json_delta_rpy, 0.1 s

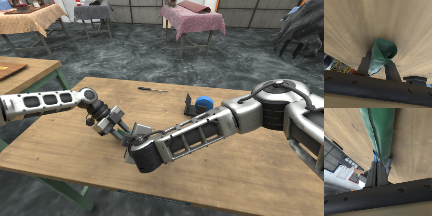R 412 123 911, 66 38 -65, -75 25 -61, 2. L 441 159 868, -21 -61 -76, 95 -32 0, 31. Base. Camera 123 4 1326, 73 3 -68, 5 -100 0

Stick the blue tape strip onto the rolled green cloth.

{"right": {"grip": 0.00}, "left": {"grip": 0.25}}
